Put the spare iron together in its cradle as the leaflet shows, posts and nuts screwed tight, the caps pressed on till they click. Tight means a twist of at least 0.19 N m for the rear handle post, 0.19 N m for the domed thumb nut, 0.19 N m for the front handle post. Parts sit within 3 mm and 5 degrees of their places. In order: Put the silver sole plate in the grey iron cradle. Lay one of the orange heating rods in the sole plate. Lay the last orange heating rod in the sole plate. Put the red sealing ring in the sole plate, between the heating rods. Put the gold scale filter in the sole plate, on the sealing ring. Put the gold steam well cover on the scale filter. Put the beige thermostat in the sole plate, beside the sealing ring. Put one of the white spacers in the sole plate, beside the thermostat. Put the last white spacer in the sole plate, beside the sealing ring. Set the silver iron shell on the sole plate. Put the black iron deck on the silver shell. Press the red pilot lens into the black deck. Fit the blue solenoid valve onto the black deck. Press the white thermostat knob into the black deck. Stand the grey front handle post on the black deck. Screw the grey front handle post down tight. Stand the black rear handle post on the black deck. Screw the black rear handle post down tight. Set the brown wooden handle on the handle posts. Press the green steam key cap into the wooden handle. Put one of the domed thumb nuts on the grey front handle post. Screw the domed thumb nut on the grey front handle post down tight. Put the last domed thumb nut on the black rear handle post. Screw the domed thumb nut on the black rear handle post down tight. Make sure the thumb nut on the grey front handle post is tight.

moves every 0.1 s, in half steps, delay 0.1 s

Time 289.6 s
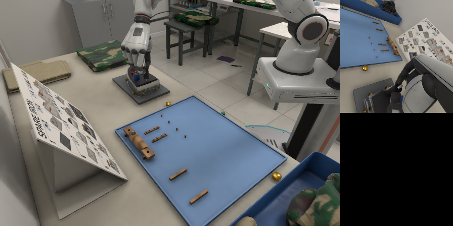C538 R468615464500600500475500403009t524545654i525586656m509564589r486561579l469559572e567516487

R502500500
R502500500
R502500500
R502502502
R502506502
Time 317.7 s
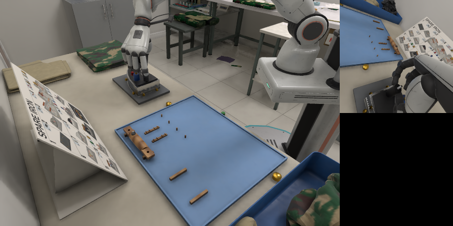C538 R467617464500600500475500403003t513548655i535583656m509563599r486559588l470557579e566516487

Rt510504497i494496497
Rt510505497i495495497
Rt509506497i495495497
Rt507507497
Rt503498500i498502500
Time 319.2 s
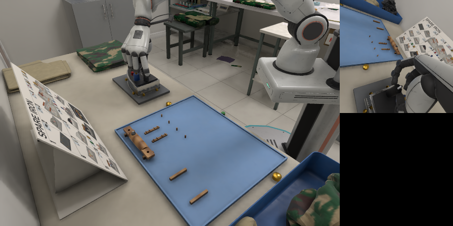C538 R467617464500600500475500403000t510550654i538581655m509563599r486559588l470557579e566516487

Ri496495498
R502500500t507504499
Rt508503498i495496497
Rt509504497i494496497
Rt510504497i494496497
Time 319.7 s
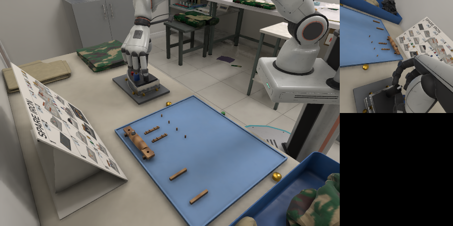C538 R467617464500600500475500403004t514547654i534583656m509563599r486559588l470557579e566516487

Rt510505497i494496497
Rt510506498i495495498
Ri496495498
Rt504499500i498501500
Rt502497500i499504500
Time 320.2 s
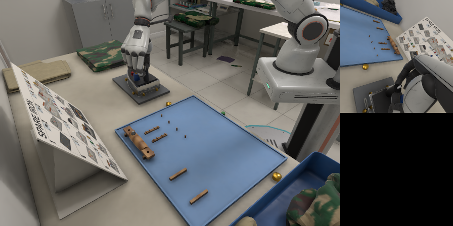C538 R467617464500600500475500403009t522544655i525585656m509563599r486559588l470557579e566517487

Rt502496500i500505500
Rt498497500i502504500
Rt492500500i508501500
Rt487503500i512497500
Rt487506500i512494500
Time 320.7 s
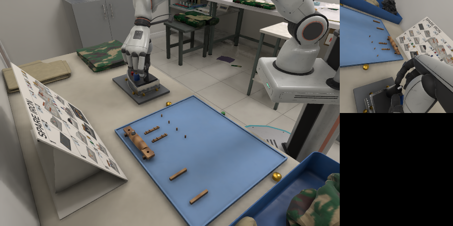C538 R467617464500600500475500403013t515542655i534589656m509563599r486559588l470557579e566516487

Rt493506499i507494499
Rt500507499i500493499
Rt505509498i496492498
Rt506509499i495492498
Rt506505499i496495498
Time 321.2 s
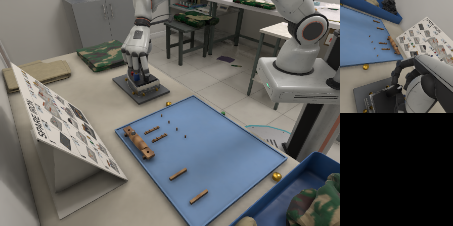C538 R467617464500600500475500403000t510550654i538581656m509563599r486559588l470557579e566516487

Rt507504499
Rt508504498i496496497
Rt509504498i495496497
Rt509504497i493496497
Rt510505497i494496497
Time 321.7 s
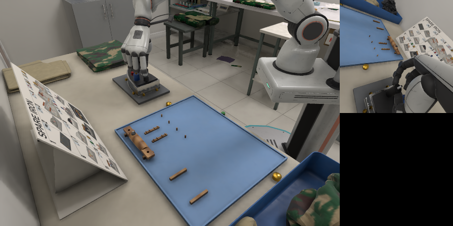C538 R467617464500600500475500403005t515547655i533583656m509563599r486559588l470557579e566517487

Rt510506497i495495497
Rt509507497i496495497
hold
Rt503498500i499503500
Rt502495500i500505500
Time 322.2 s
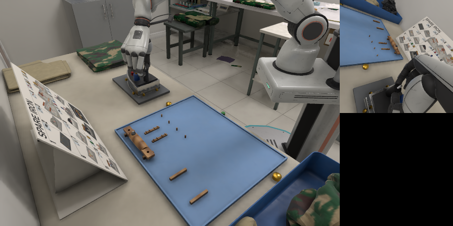C538 R467617464500600500475500403009t523544655i526586656m509563599r486559588l470557579e566517488

Rt500496500i501505500
Rt494498499i505502500
Rt488502500i510498500
Rt486505500i513495500
Rt490506500i509494500
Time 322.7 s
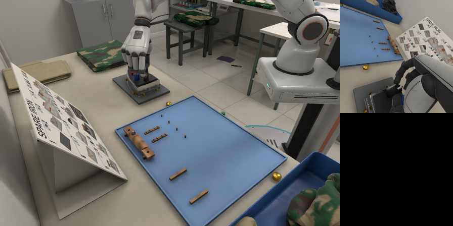C538 R467617464500600500475500403011t512543655i537588656m509563599r486559588l470557579e566516487

Rt497507499i503494499
Rt503508499i497492498
Rt506509498i495491497
Rt507506499i496494498
Ri496496498
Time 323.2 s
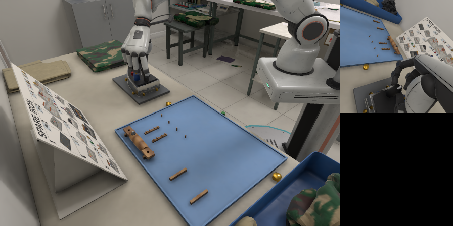C538 R467617464500600500475500403000t510550654i538580656m509563599r486559588l470557579e566516487

Rt507504498i495496497
Rt508504498i495496497
Rt509504497i494496497
Rt510504497i494496497
Rt510505497i494496497
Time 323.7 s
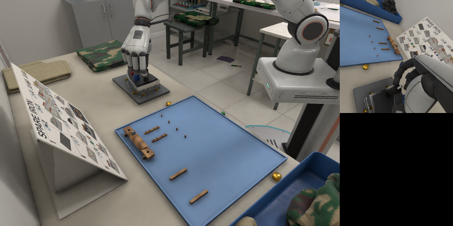C538 R467617464500600500475500403006t516546655i531584656m509563599r486559588l470557579e566517487

Rt509506497i496495497
Rt508507497
Rt503499500i498502500
Rt502496500i499505500
Rt501496500i500505500
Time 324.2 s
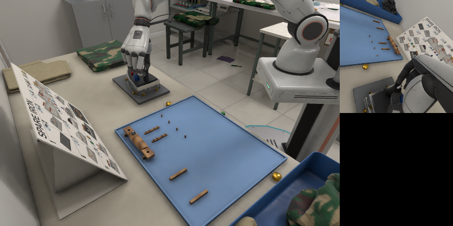C538 R467617464500600500475500403011t523543655i525587656m509563599r486559588l470557579e566517487

Rt497497499i504503500
Rt491500500i509500500
Rt487504500i513496500
Rt488506500i512494500
Rt494507500i505494500
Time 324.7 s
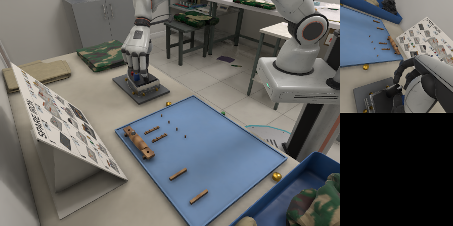C538 R467617464500600500475500403009t510544654i540586656m509563599r486559588l470557579e566516487

Rt501508499i498493499
Rt506509498i495491497
Rt507507499i495493498
Rt506505499
Rt507504498
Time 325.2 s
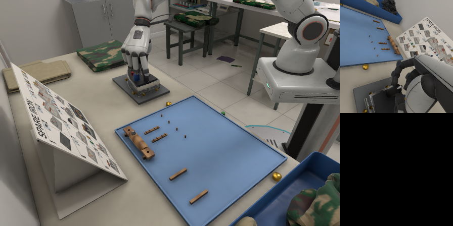C538 R467617464500600500475500403001t511550655i538581656m509563599r486559588l470557579e566516487

Rt507504498i495496497
Rt509504498i494496497
Rt510504497i494496496
Rt510505497i494496497
Rt510506497i495495497
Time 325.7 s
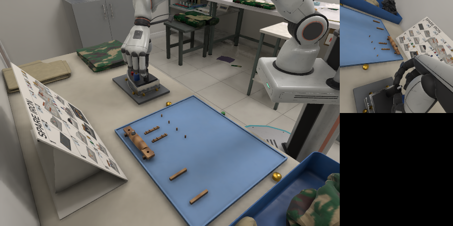C538 R467617464500600500475500403007t518546655i530584656m509563599r486559588l470557579e566517487

Ri496495497
R504498500t504500500i497501500
Rt502497499i499503500
Rt502495499i500505500
Rt499497500i502504500
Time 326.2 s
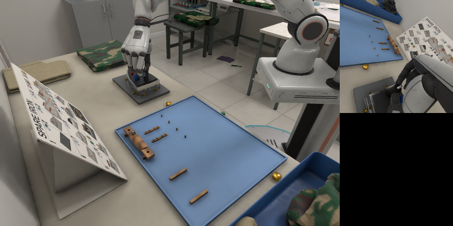C538 R467617464500600500475500403013t524542654i525588656m509563599r486559588l470557579e566516487

Rt493499500i507501500
Rt488503500i512497500
Rt487506500i513494500
Rt492507500i508494500
Rt498507499i501494499
